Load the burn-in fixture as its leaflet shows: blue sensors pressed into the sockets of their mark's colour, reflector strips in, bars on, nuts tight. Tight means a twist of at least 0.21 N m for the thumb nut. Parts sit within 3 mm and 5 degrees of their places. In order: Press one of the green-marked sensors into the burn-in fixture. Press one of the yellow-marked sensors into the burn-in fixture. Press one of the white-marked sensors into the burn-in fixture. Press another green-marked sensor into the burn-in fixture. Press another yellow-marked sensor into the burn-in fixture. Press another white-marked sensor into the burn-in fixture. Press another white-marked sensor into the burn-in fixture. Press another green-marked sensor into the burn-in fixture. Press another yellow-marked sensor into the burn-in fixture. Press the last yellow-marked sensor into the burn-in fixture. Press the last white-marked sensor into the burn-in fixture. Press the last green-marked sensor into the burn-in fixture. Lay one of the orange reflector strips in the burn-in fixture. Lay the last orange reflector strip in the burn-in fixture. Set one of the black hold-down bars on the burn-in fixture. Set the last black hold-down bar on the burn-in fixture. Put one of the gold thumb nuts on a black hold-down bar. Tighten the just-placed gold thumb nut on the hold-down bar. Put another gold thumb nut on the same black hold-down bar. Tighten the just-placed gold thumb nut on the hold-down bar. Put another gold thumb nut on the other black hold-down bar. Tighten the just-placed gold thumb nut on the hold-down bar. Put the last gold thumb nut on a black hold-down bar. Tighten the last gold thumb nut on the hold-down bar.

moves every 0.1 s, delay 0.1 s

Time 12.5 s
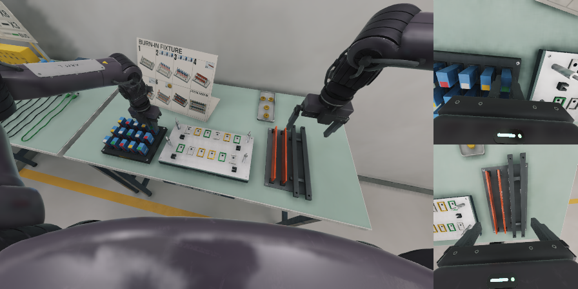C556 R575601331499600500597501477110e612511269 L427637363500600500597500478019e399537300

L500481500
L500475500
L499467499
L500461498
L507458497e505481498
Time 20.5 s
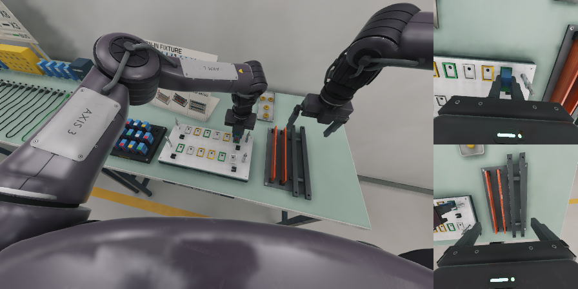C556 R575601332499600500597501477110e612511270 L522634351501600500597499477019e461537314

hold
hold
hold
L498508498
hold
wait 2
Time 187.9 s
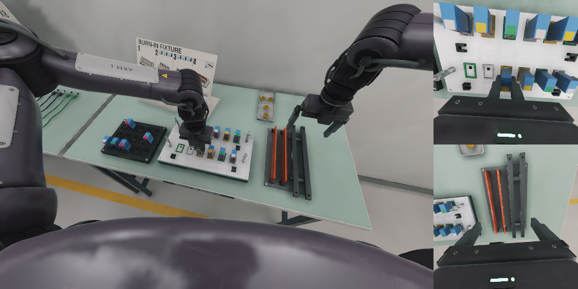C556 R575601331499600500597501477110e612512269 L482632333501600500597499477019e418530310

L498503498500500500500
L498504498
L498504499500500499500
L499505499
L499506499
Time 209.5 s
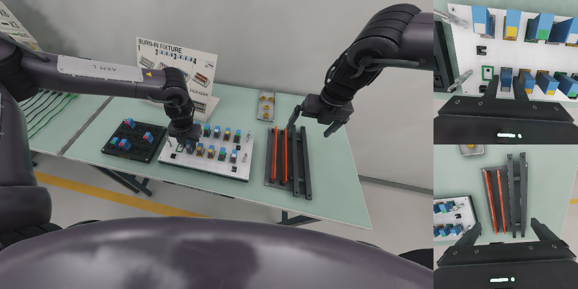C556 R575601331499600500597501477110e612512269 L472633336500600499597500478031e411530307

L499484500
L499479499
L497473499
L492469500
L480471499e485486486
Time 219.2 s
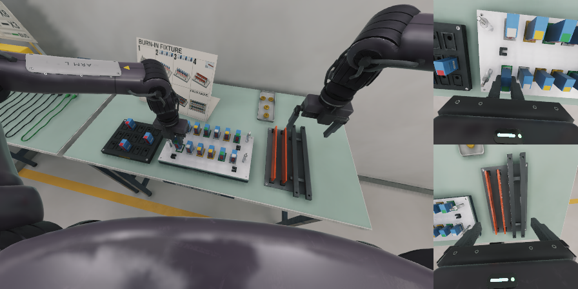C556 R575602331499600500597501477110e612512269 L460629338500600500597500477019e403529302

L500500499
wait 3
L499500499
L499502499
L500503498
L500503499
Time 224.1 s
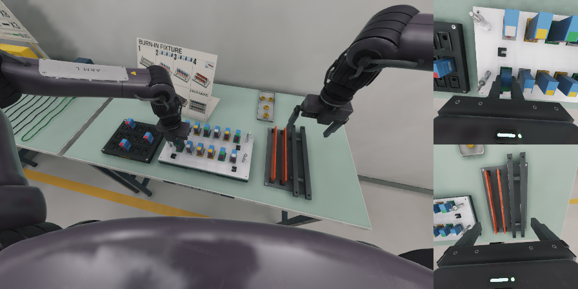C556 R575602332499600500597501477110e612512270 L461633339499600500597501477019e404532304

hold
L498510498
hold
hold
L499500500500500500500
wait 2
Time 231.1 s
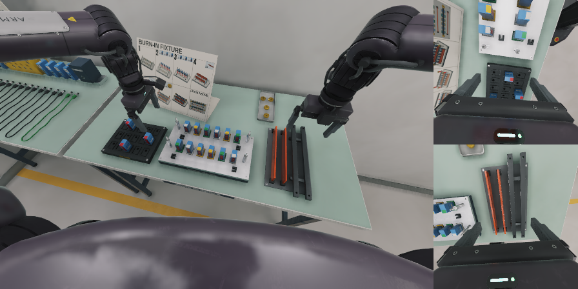C556 R575602331499600500597501477110e613512269 L437607351500600499481499402110e397516291

L499499500500502500500
hold
hold
R499502499500500500481
R497505500500500500462
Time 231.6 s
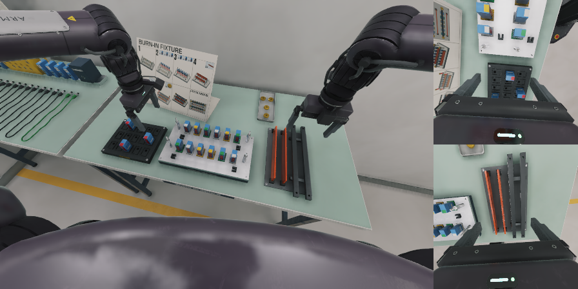C556 R575602331499600500597501477110e613512269 L437607352500600499478499403110e397516291

R494507500
R492510500500500500460e497507510
R490514501e497510512
R488517502500500500460e496512515
R486521503501500500460e495514518
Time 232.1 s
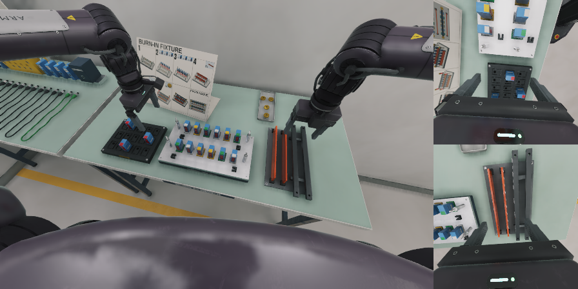C556 R571608332499600500597501477076e612514273 L437606352500600499478499402110e397516291

R484524503501500500460e495517519
R485525503500500500470e493517519
R487526502e493518517
R490524502e496520514
R493522501 L500499498
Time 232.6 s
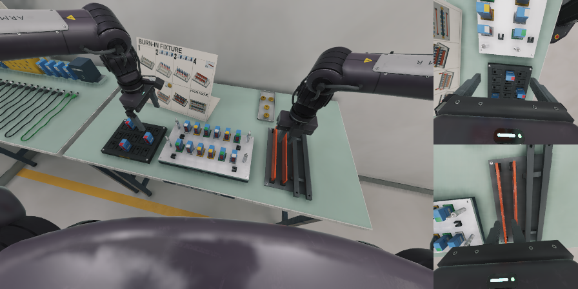C556 R563622334500600500597500477024e609523282 L437606351500600499478499402110e397516291

R496519499
R498516499
R499513499
R499510499e499510505
R499506499e500510503
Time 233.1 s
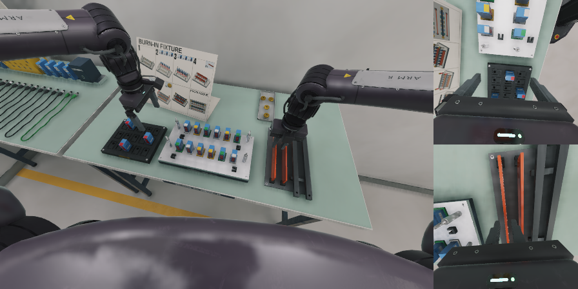C556 R561632335500600500597500477024e608531286 L437607351501600499478499402110e397516291

R500504499e500508502
R500502499e500505502
hold
hold
hold
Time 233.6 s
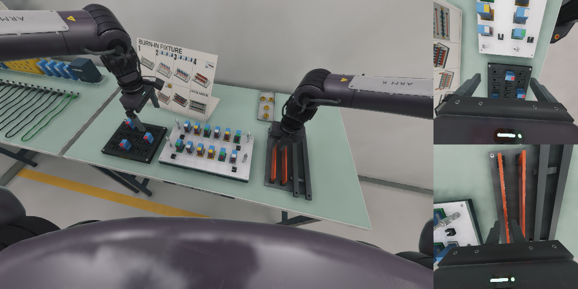C556 R561634335500600500597500477024e608533287 L437607351500600499478499402110e397516291

R500501499
R500505499
R501509498
R501512498
R501512499501499500500
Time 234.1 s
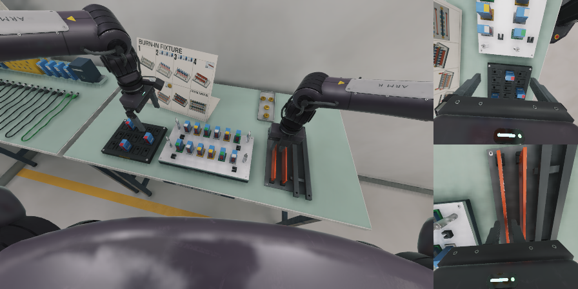C556 R562637335500600500597500477024e608534287 L437607351500600499478499402110e397516291

R501510499
R501506498
R500503499
Re499505502
hold
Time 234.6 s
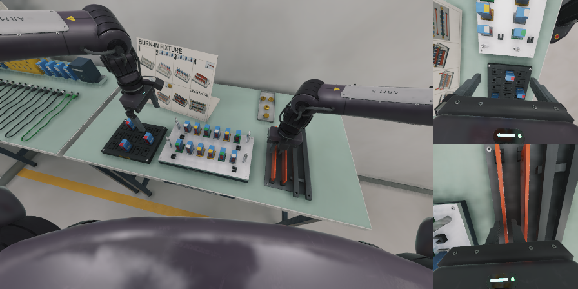C556 R562641335500600501598500478024e608537288 L437607351500600499478499402110e397516291

hold
R500499499500500500476
hold
hold
hold
hold
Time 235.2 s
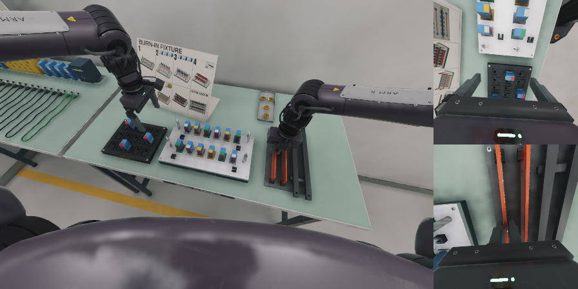C556 R562641335500600501598500478007e608538288 L437607351500600499478499402110e397516291

hold
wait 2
R501497499
R501495499
R500491499
R500488498
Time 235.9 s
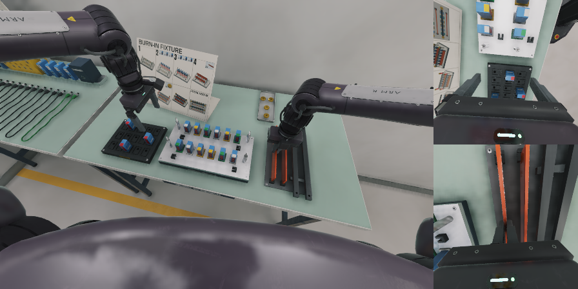C556 R562640335500600501597501478005e609537287 L437607351500600499478499402110e397516291

R501484498
R501481499
R500479499
R500478499
R500477500
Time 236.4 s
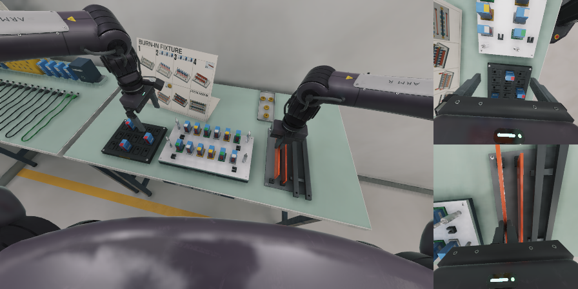C556 R562630335500600501598500478005e610534285 L437607351500600499478499402110e397516291

R500477500
R500478499
R500479498e497489498
R500479499e496488499
R498479500e495486500
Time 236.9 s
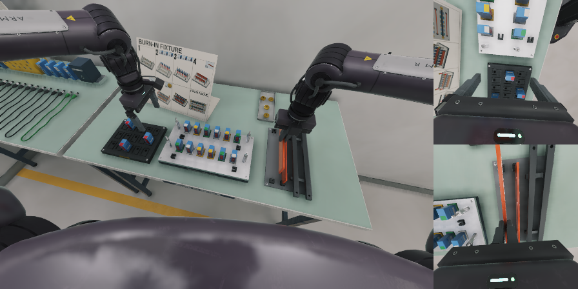C556 R562617335500600501598500478005e610528283 L437606351500600499478499402110e397516291

R495480500500499500500e492483502
R491481500500497500500e491485503
R486484500500495500500e489489506
R482488500500493500500e485488508
R480493501500491500500e482487510
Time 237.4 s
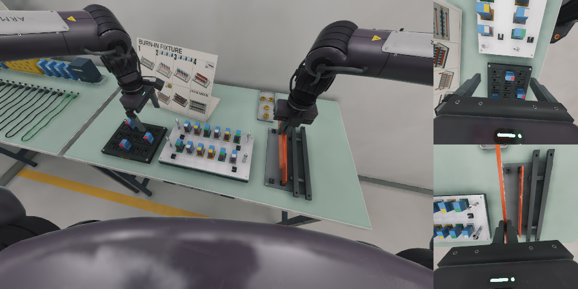C556 R557608336500600501599500483005e607521283 L437607351500600499478499402110e397516291

R479497502500490500500e481490511
R479499502500489500500
R479499502500487500500
R479499502500486500500
R480500501501485500500
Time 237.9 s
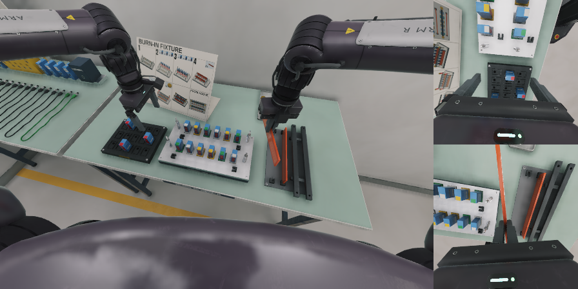C556 R545607337500600500600500505005e598516288 L437606351500600499478499402110e397516291

R480500501501484501500
R480500501500483501500
R480500502500482500500
R479500502500482500500e478495510
R479499502500482500500
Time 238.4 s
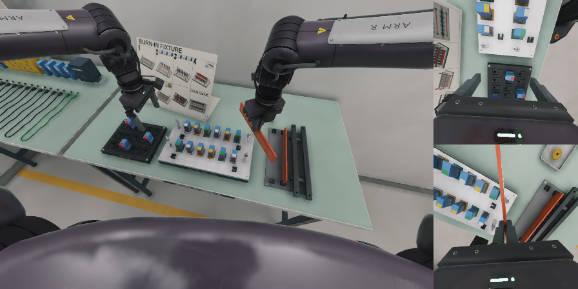C556 R534607339500600500593500537005e590515293 L437606351500600499478499402110e397516291

R480498502501482500500
R479499502501482500500
R480500502500482500500
R480499502500482500500
R481498502500482500500
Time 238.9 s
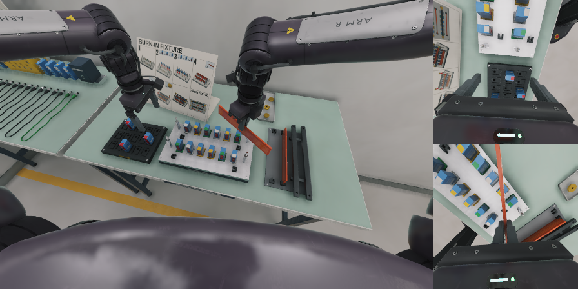C556 R522608340500600500574500567005e580513297 L437607351501600499478499402110e397516291

R480498502500483500500
R479499502500484500500
R479499502500484501500
R479499502500485501500
R480499503501487500500
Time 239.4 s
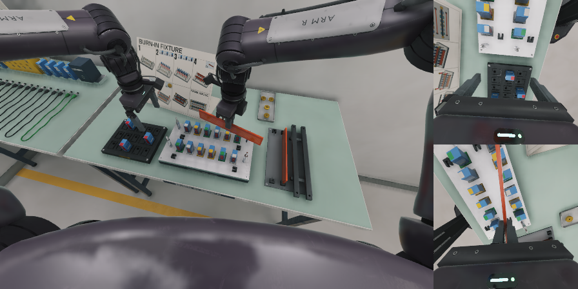C556 R510607342500600500549501587005e569512299 L437607351501600499478499402110e398516291

R480499503501488500500
R480500503500489500500
R480501503500490500500
R482504503500492500500
R484508502500494501500
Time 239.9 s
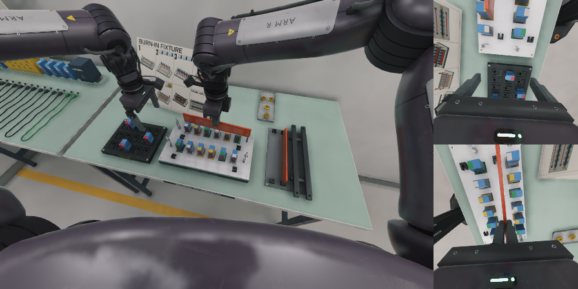C556 R498608345500600500529500596005e557513301 L437607351501600499478499402110e398516291

R487512500501496501500
R491516500501497500500
R496519499
R499519499
R500519499
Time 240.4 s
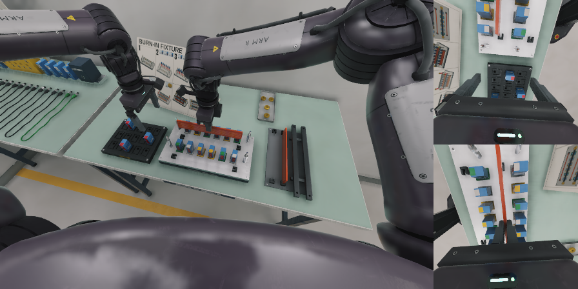C556 R493617346500600500523500597005e550518303 L437607351501600499478499402110e398516291

R501519499
R501517499e494509503
R501513498
R501510498
R502508498
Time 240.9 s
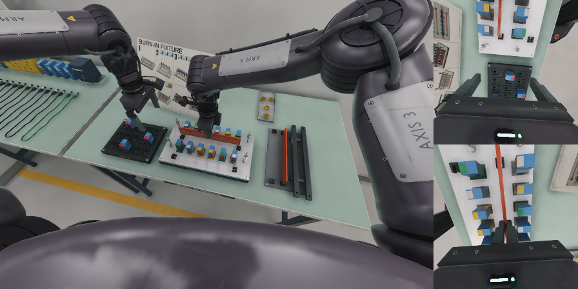C556 R492627345500600500523500597005e549523305 L437607351501600499478499402110e398516291

R502505499
R502503499
R501501498
hold
hold
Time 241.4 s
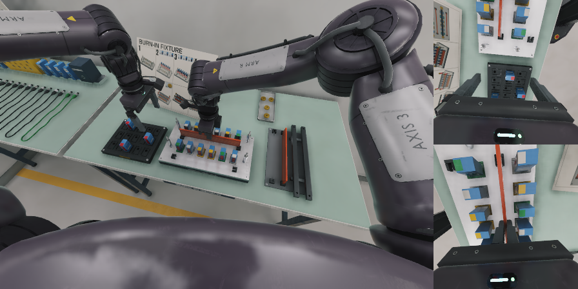C556 R493629345500600500523500597005e549525305 L437607351501600499478499402110e398516291

R501499499
hold
R501499499
hold
R502499499
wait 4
R501501498
R500502498
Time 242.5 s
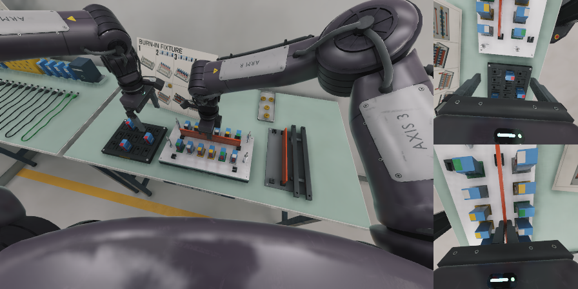C556 R493629346500600500523500597005e549525305 L437607351501600499478499402110e398516291

R500502498
hold
R501500498
hold
hold
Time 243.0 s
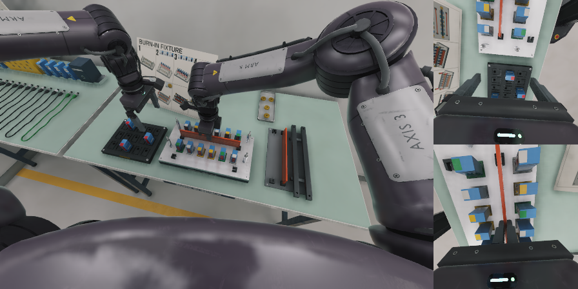C556 R493630345500600500523500597005e549526306 L437607351501600499478499402110e398516291

R501499499
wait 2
R501500499
R501501499
R501502498
R501502498
hold
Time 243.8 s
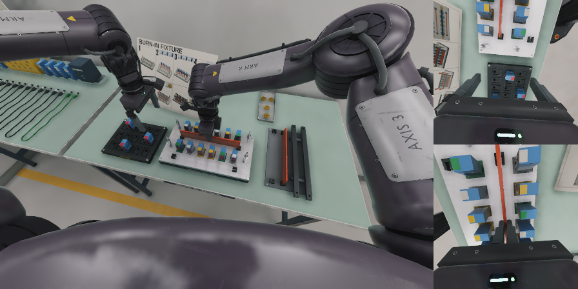C556 R493631345499600500523500597005e549527306 L437607351501600499478499402110e398516291

R501498499
R501498499
hold
hold
hold
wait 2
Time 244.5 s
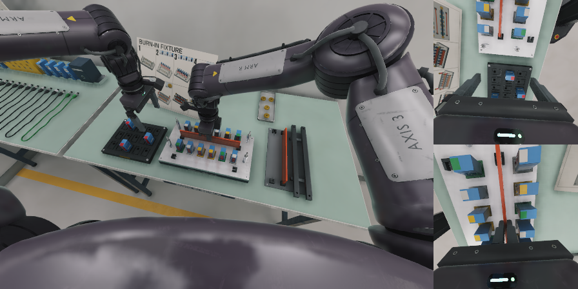C556 R493631345500600500523500597005e548527306 L437607351501600499478499402110e398516291

R501499498
hold
R501499498
hold
R501500498
R501501499
R501502499
R501502498
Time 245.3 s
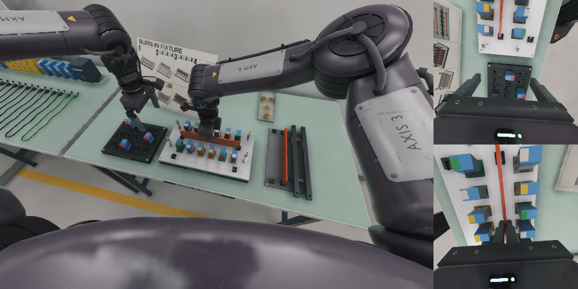C556 R493632345500600500523500597005e548527306 L437607351501600499478499402110e398516291

R501501498
R501501498
R501501498
R501501498
R501502498
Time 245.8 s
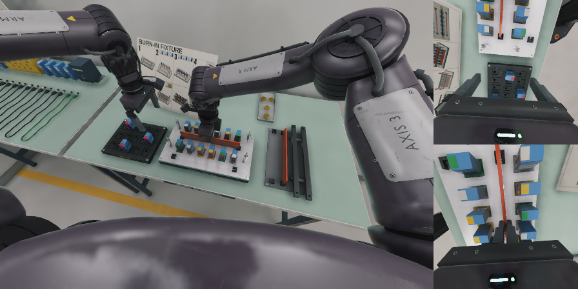C556 R493633345500600500523500597005e548528306 L437607351501600499478499402110e398516291

R501502498
R502502498
hold
R502502498
R501499499
hold
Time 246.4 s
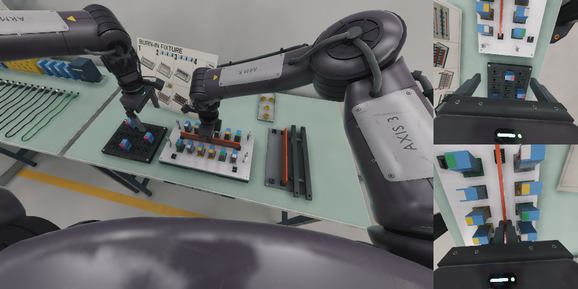C556 R493634345500600500523500597005e549528306 L437607351501600499478499402110e398516291

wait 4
R502500498
R502503498
R502505498
hold
hold
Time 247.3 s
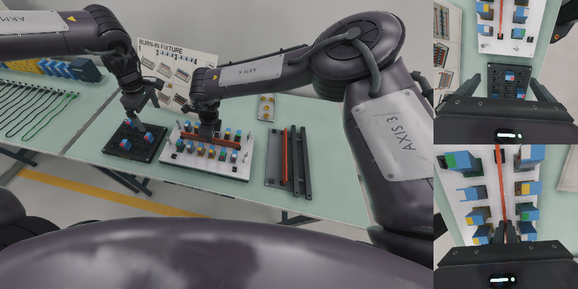C556 R493634346500600501523500597005e548529307 L437607351501600499478500402110e398516291

R501506498
hold
hold
hold
R502505498
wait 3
R502503498
R502501498500500500519
R502500498
hold
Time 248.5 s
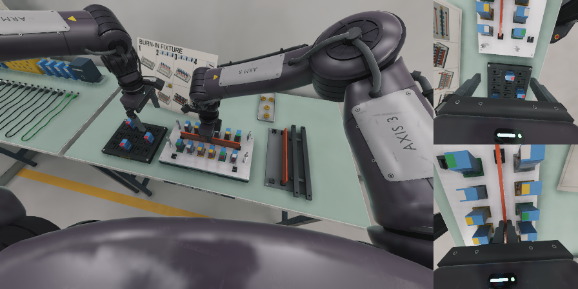C556 R493634345500600500523500597005e549528306 L437607351501600499478499402110e398516291

hold
hold
hold
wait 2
R500498499
R500495499
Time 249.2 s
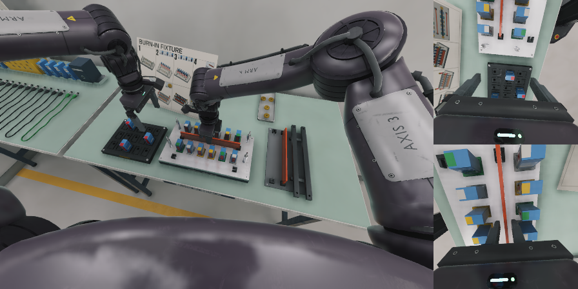C556 R493634345500600500523500597024e549528306 L437607351501600499478499402110e398516291

R501492499
R502489499
R501485498
R501483498
R502480498
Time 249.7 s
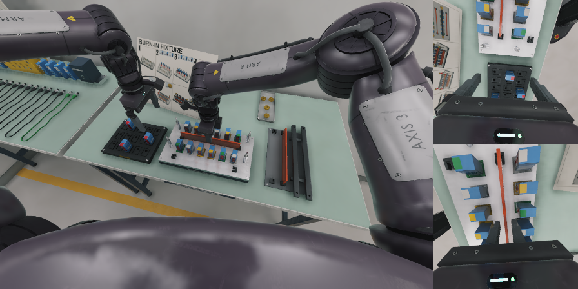C556 R493629345500600500523500597024e550526306 L437607351501600499478499402110e398516291

R502477498
R505476498
R510478497
R515482496499501500500e510488496
R519487496499502500500e513490496
